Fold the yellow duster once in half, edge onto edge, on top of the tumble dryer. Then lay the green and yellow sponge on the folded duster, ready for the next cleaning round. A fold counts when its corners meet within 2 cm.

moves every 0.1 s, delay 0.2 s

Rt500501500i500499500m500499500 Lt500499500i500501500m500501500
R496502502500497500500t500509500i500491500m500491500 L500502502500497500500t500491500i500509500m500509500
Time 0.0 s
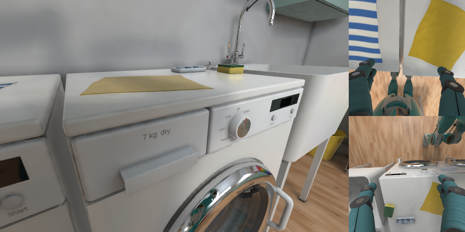C521 R569459328500600499415499448126t500425646i512574647m488574647e500415302 L455472321500600499585500552126t500575645i512426647m488426647e414426259

R489506505500492500500t500512500i500488500m500488500 L501505505500492500500t500488500i500512500m500512500
R482510508500489500500t500511499i500489499m500489499 L501507508500489500500t500489500i500511500m500511500
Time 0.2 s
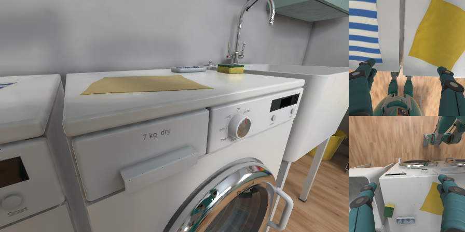C521 R569459328500600499415499447126t500426646i512573647m488573647e500415302 L455472321500600499585500553126t500574646i512427647m488427647e414426259

R478513510500488500500t500508499i500490499m500490499 L501509510500488500500t500492500i500511500m500511500
R477514511500488500500t500506500i500489500m500489500 L501510511500488500500t500494500i500511500m500511500
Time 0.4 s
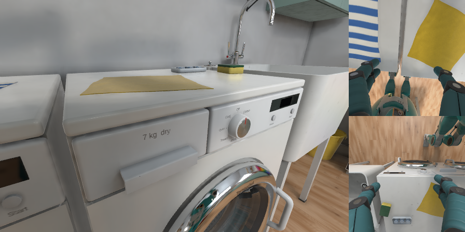C521 R566460329500600499419499441111t500435646i512563647m488563647e499416301 L455473322500600499581500559112t500565646i512436647m488436647e415426260

R477513511500489500500t500506500i500488500m500488500 L502510511500489500500t500494500i500511500m500511500
R477513511500489500500t500506500i500488500m500488500 L502509511500489500500t500494500i500511500m500511500
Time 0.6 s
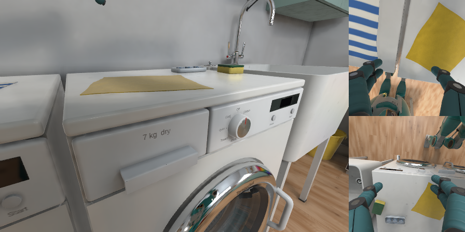C521 R561463332500600499425499434100t500440645i512557646m488557646e495418299 L456475324500600499575500566101t500560646i512442647m488442647e417427261

R477514511500488500500t500507500i500488500m500488500 L502510511501488500500t500493500i500511500m500511500
R477514511500488500500t500508500i500488500m500488500e489508491 L501510510501488500500t500492500i500511500m500511500
